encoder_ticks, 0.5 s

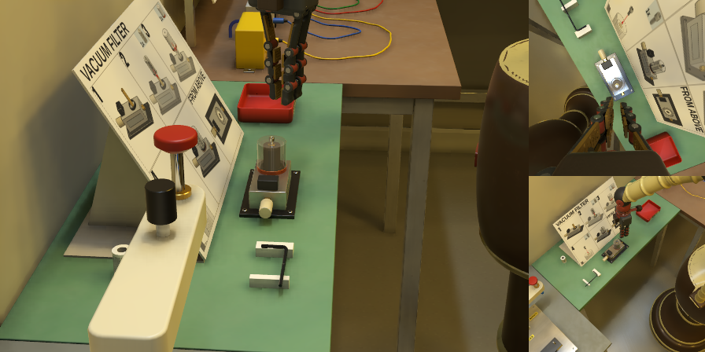R joints -34 10 26 100 0 43 -46, 466 291 157, 0 0 -100, 98 -18 0, 14. Torso joints 255. Camera 76 1458 616, 31 -84 -44, -94 -33 -1
1665,2165,2349,3188,2048,2538,1527,14,255

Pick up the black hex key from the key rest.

1587,2222,2353,3139,2053,2525,1418,14,255
